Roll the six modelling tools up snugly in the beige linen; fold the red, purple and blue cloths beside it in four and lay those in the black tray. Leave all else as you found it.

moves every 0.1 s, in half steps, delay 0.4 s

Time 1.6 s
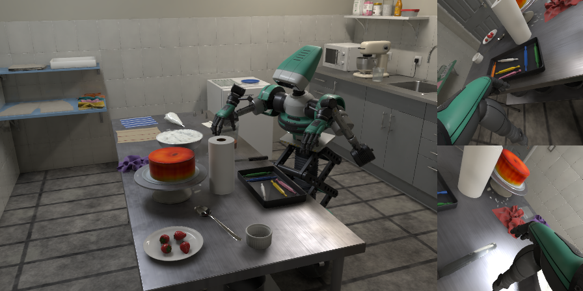C520 R507647717500600500427500432096t515488623i521606624m504606625r487607622l472604602e512652799 L605654671500600500573500568096t515512623i521394624m504394625r487393622l472396602e675672690

hold
E490497
E466489
E433478
E400467
E378460
E372458
E384462
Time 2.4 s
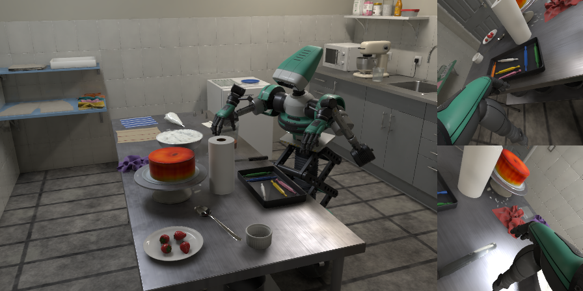C520 R507647717500600500427500432096t515488623i521606624m504606625r487607622l472604602e512652799 L605654671500600500573500568096t515512623i521394624m504394625r487393622l472396602e675672690

E411471
hold
hold
hold
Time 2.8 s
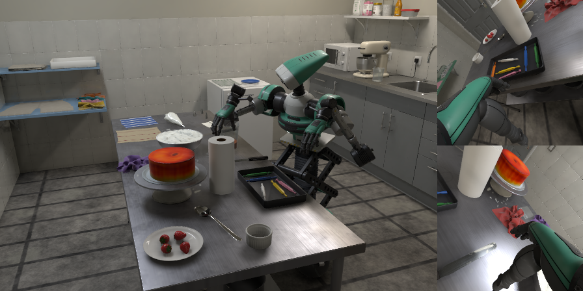C520 R507647717500600500427500432096t515488623i521606624m504606625r487607622l472604602e512652799 L605654671500600500573500568096t515512623i521394624m504394625r487393622l472396602e675672690

hold
hold
hold
hold
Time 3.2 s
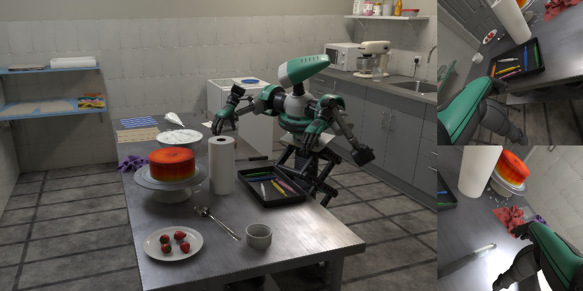C520 R507647717500600500427500432096t515488623i521606624m504606625r487607622l472604602e513652799 L605654671500600500573500568096t515512623i521394624m504394625r487393622l472396602e675672690

E503500
E519498
E546495
E579491
E611487
E636484
E651482
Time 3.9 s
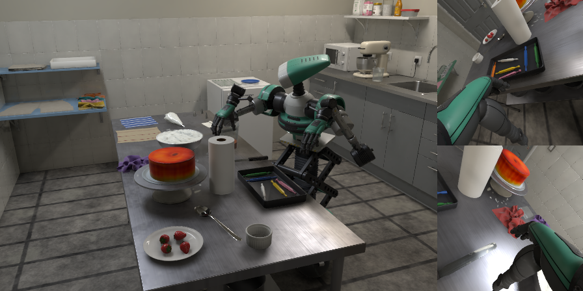C520 R507647717500600500427500432096t515488623i521606624m504606625r487607622l472604602e513652799 L605654671500600500573500568096t515512623i521394624m504394625r487393622l472396602e675672690

E656482
E649483
E632485
E605488
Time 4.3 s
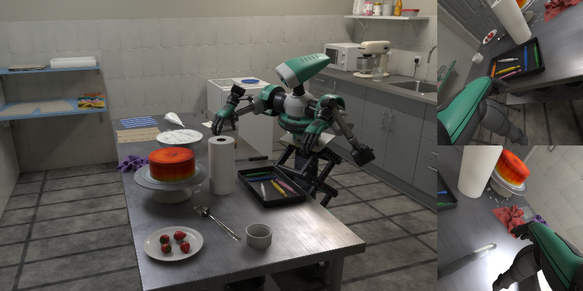C520 R508647717500600500427500432096t515488623i521606624m504606625r487607622l472604602e513652799 L605654671500600500573500568096t515512623i521394624m504394625r487393622l472396602e675672690

E571492
hold
hold
hold
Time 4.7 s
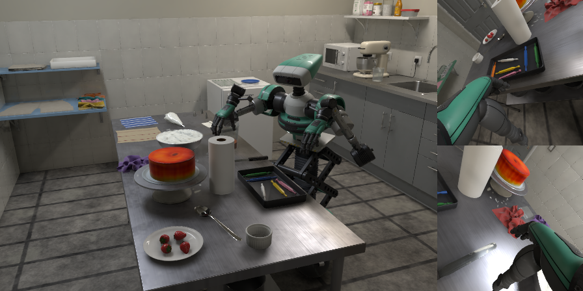C520 R507647717500600500427500432096t515488623i521606624m504606625r487607622l472604602e513652799 L605654671500600500573500568096t515512623i521394624m504394625r487393622l472396602e675672690

hold
hold
hold
hold
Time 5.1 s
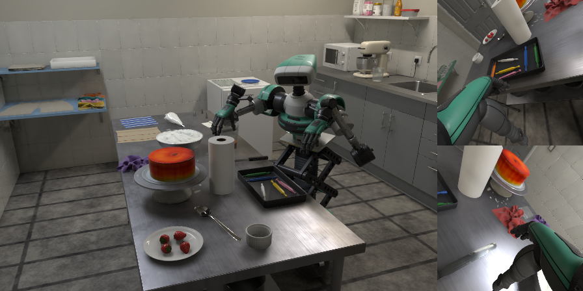C520 R507647717500600500427500432096t515488623i521606624m504606625r487607622l472604602e512652799 L605654671500600500573500568096t515512623i521394624m504394625r487393622l472396602e675672690

R501494502 L501494502
R501480502e510490497 L501482502e510478502
R503464501498500501500e519476497 L503466501498500501500e519458506
R504448503e522462500 L504452503e521442509
R505444504e523456497 L503446505e517436507
R501444502e523452497 L501444502e516434505
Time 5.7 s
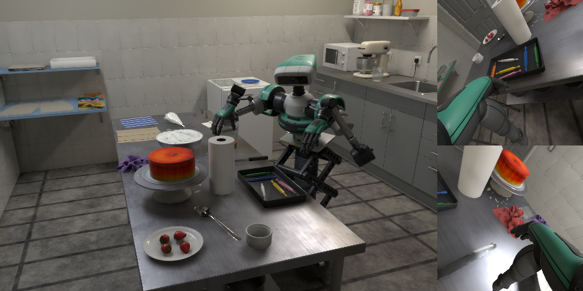C520 R507646717500600500427500432096t515488623i521606624m504606625r487607622l472604602e513651799 L605653671500600500573500568096t515512623i521394624m504394625r487393622l472396602e675670689

R500454500e519454501 L499452498e515440508
R499460498e518458504 L499460498e514448509
R500460500e516458505 L500460500e512452510
R500458500e517458502 L500456500e511448508
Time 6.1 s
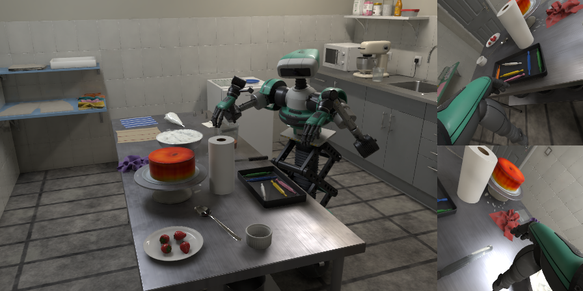C520 R508632717500600499427499432096t515488623i521606624m504606625r487607622l472604602e518642798 L605640671500600499573501568096t515512623i521394624m504394625r487393622l472396602e679657690

R500460500e517458502 L500458500e511448508
R500460500e517458502 L500458500e511448508
R497460499e517458502 L498460501e511448508
R499462498e518460500 L498460501e513448507
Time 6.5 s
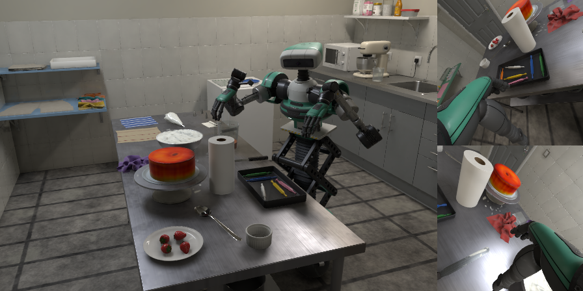C520 R508624717500600499427499432096t515488623i521606624m504606625r487607622l472604602e521632798 L605631671500600499573501568096t515512623i521394624m504394625r487393622l472396602e682645692

R499470498e520468499 L499468498e514452509
R498482501e518478500 L499480498502500499500e514462509
R498496501502500499500e512494498 Le510480506
hold
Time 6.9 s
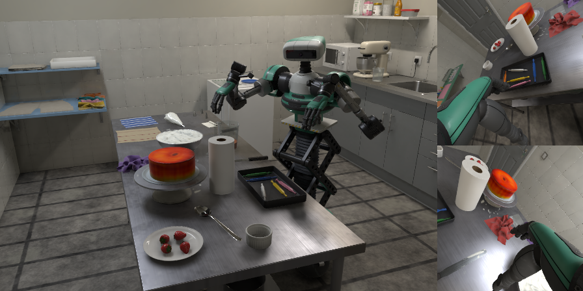C520 R508617717500600500427500432096t515488623i521606624m504606625r487607622l472604602e525623799 L605624671500600499573501568096t515512623i521394624m504394625r487393622l472396602e684634693

hold
L499496498
hold
E497504
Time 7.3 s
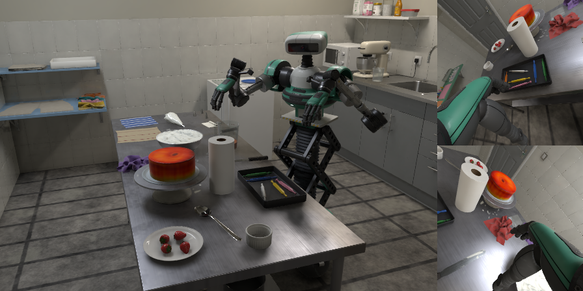C520 R508615717500600500427501432096t515488623i521606624m504606625r487607622l472604602e528621799 L605622671500600500573499568096t515512623i521394624m504394625r487393622l472396602e686629695

E483524
R500498500 E461554
E439583
E430596
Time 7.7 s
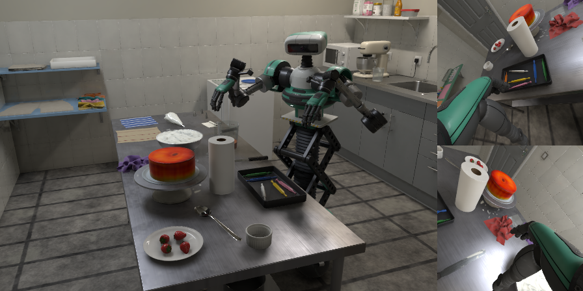C520 R508615717500600500427500432096t515488623i521606624m504606625r487607622l472604602e528621798 L605622671500600500573500568096t515512623i521394624m504394625r487393622l472396602e686629694

E437586
E458558
hold
hold
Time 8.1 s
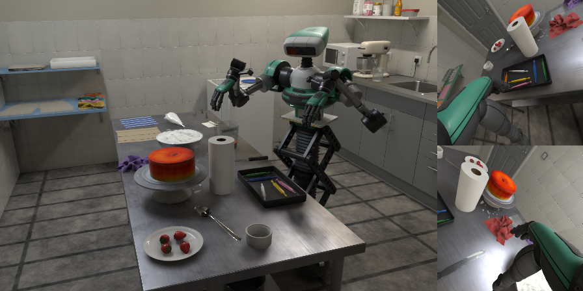C520 R507615717500600500427500432096t515488623i521606624m504606625r487607622l472604602e528621798 L605622671500600500573500568096t515512623i521394624m504394625r487393622l472396602e686629694

hold
hold
hold
hold
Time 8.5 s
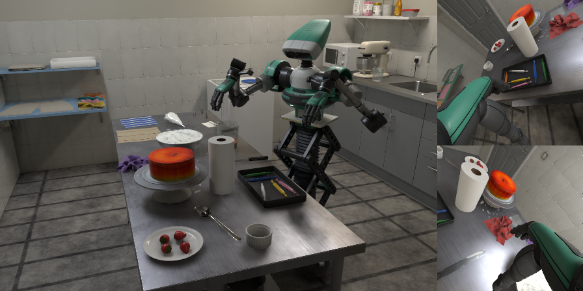C520 R507615717500600500427500432096t515488623i521606624m504606625r487607622l472604602e528621798 L605622671500600500573500568096t515512623i521394624m504394625r487393622l472396602e686629694

hold
B500496498
B500489495
B499481491
B499474486
B499466482
B499459479
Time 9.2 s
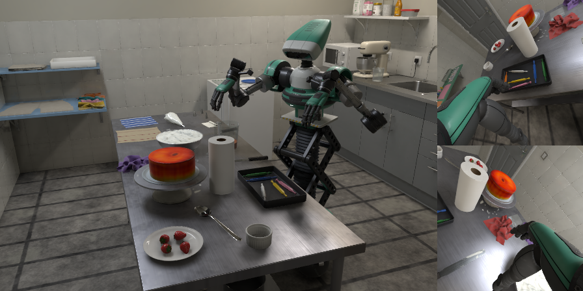C520 R506615718500600501426500432096t515488623i521606624m504606625r487607622l472604602e526621800 L603622672500600500574500567096t515512623i521394624m504394625r487393622l472396602e684629696

B498453477
B498448474
B498443471
L499498504 B497439469
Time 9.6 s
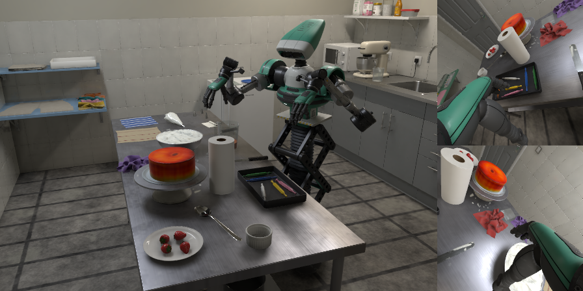C520 R491615738500600501422500437096t515488623i521606624m504606625r487607622l472604602e518621816 L585622686500600500578500563096t515512623i521394624m504394625r487393622l472396602e670629703

B497436467
B497434466
B497433466
B496432466
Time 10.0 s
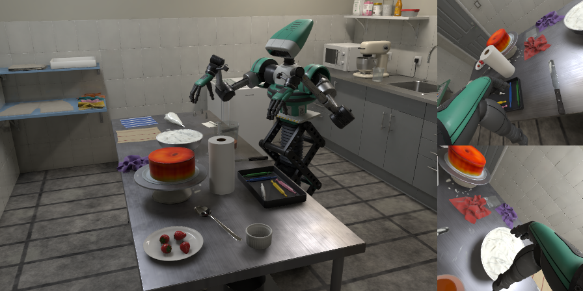C520 R470615769500600500417500444096t515488623i521606624m504606625r487607622l472604602e504621843 L560622709500600500583500556096t515512623i521394624m504394625r487393622l472396602e647629718

B497433466
B497436468
B497439469
B497443471
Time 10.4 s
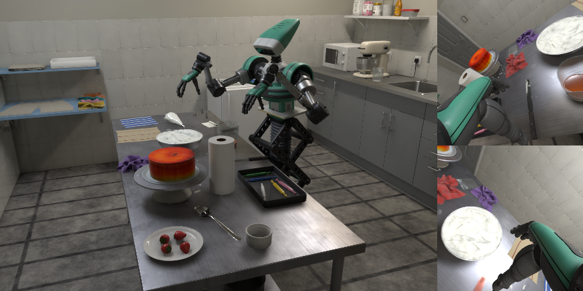C520 R450615807500600500412500452096t515488623i521606624m504606625r487607622l472604602e491621877 L533622739500600500588500548096t515512623i521394624m504394625r487393622l472396602e621629739

B498447473
B499453476
B499459479
B499466483
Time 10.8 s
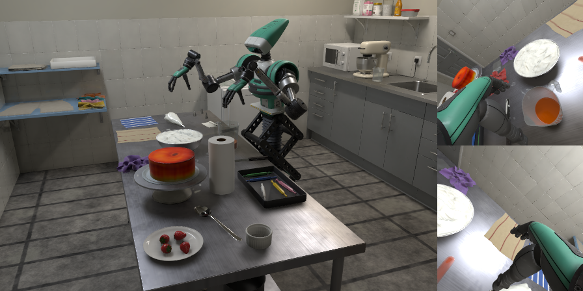C520 R437615839500600500409500459096t515488623i521606624m504606625r487607622l472604602e483621909 L514622764501600500591500541096t515512623i521394624m504394625r487393622l472396602e599629760

B499473486
B499481490
B500489494
hold
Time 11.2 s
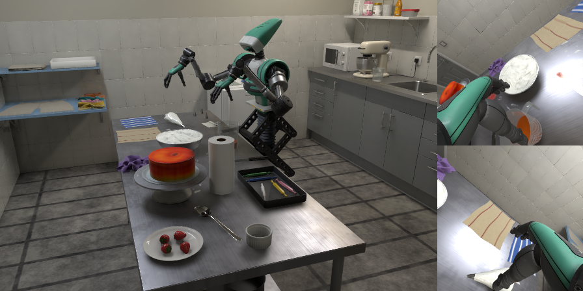C520 R428615865501600500406500465096t515488623i521606624m504606625r487607622l472604602e478621932 L501622785501600500594500535096t515512623i521394624m504394625r487393622l472396602e585629776

hold
hold
hold
hold
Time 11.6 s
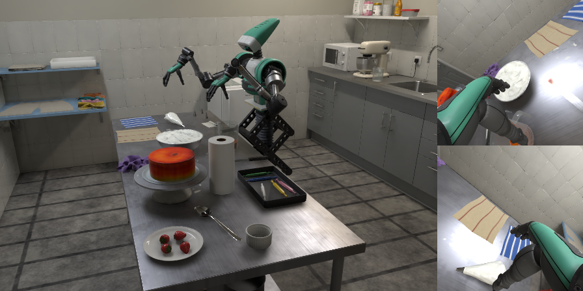C520 R426615873500600500406500467096t515488623i521606624m504606625r487607622l472604602e477621939 L497621792500600500594500533096t515512623i521394624m504394625r487393622l472396602e580629781

hold
hold
hold
hold
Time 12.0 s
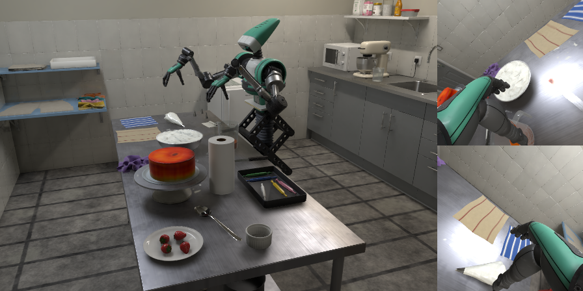C520 R426615872500600500406500467096t515488623i521606624m504606625r487607622l472604602e477621939 L497622791500600500594500533096t515512623i521394624m504394625r487393622l472396602e581629780

hold
R497500501t500501500i500499500m500498500r500498500l500499501 L490500505t500499500i500501500m500502500r500502500l500501501e498492495
R494502500500498500500t500507501i500493501m500493500r500493500l500495503e495492509 L478500507500502500500t500493501i500507501m500507500r500507500l500505503e494480492
R487504495500496500500t500512501i500488501m500488500r500488500l500492504e493488513 L462500512500504500500t500488501i500512501m500512500r500512500l500508504e481474489
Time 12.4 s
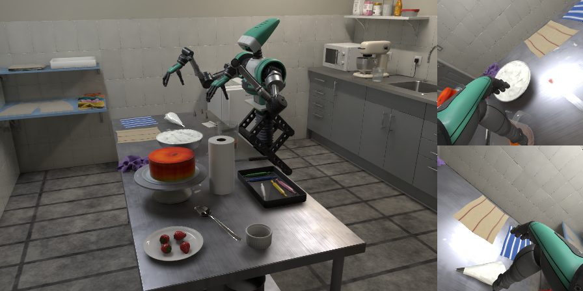C520 R426615872500600500406500467096t515488623i521606624m504606625r487607622l472604602e477621939 L497622791500600500594500533096t515512623i521394624m504394625r487393622l472396602e581629780

R481506493500494500500t500515501i500486501m500488500r500488500l501492504e494486511 L446498515500504500500t500485501i500514501m500512500r500512500l501508504e459482496
R477512492500494500500t500513500i500488500m500488500r500488500l501492504 L429500522500506500500t500487500i500512500m500512500r500512500l501508504
R473512493500494500500t500512500i500489500m500488500r500488500l500492503 L417500526499508502500t500488500i500511500m500512500r500512500l500508503
R471514492500492500500t500513500i500489500m500488500r500488500l500491502 L414504529499508502500t500487500i500511500m500512500r500512500l500509502
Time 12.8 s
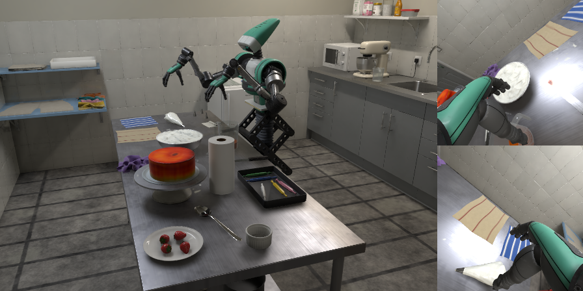C520 R425615872500600500406500466089t515495624i521598625m504599625r488599622l472600605e476620940 L493622792501600500595499532089t515505624i521402625m504401625r488400622l472400605e579626779

R471512492497492501500t500513500i500489500m500488500r500488500l500488501 L414504529499508502500t500487500i500512500m500512500r500512500l500511501
R474512491497492501500t500502500i500499500m500499500r500495500l500492500 L414502529499508502500t500498500i500501500m500501500r500506500l500508500
R474512491500492500500t501512498i500494499m500497499r500495500l500492500 L414502529501508503500t501488498i500506499m500503499r500505500l500508500
R474512489500492500500t500501500i500496500m500496500r500496500l500499500 L414504527501508503500t500499500i500504500m500504500r500503500l500502500
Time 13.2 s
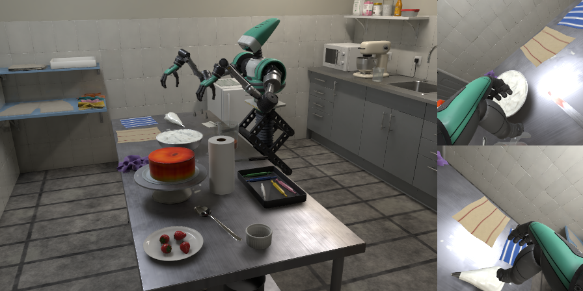C520 R419618870501600501408501461057t515511624i521583626m504584625r488584622l472588609e476618940 L477622797501600500596499527057t515489624i521417626m504416625r488416622l472412609e563625781

R474514489499492502500t500502500i500495500m500495500l500496500 L415504525499508502500t500498500m500505500r500503500l500504500
R474514491499494502500m500496500 L417504524499508502500m500504500r500502500
R471512492500494500500t500510498i500495499 L417504526499506502500t500490498i500505499
R474512491500492500500t499500500i500499500 L414506527499506502500t499500500i500500499
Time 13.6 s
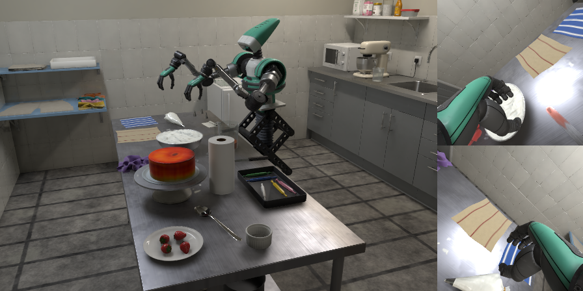C520 R413620868501600500410501456039t516522624i521575625m504577625r488576622l472578609e476617938 L458623803501600500598499521039t516478624i521425625m504423625r488424622l472422609e547624788

R474516489499492502500t500498500i500501500 L414508529499508502500i500499500
R472518490499494502500t500495501 L416512523501508503500t500505501
R468522489499494502500 L418518518501506503500
R466526488500494500500 L416526511499506502500
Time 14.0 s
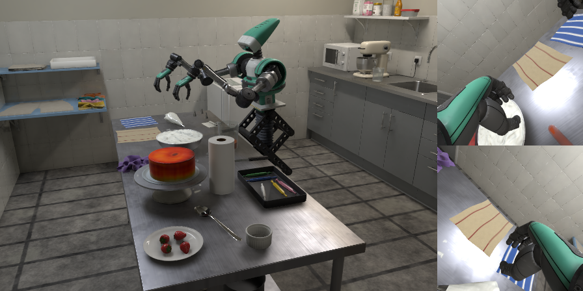C520 R408623866501600501413501451032t515525623i521571625m504574625r488574622l472576609e476615936 L441624808501600500599499516032t515475623i521429625m504426625r488426622l472424609e534620796

R464528487500494500500 L417532507499506502500
R465526490499494502500 L427532504
R472524490 L439530504501504504500
R479516493499498502500 L456522504
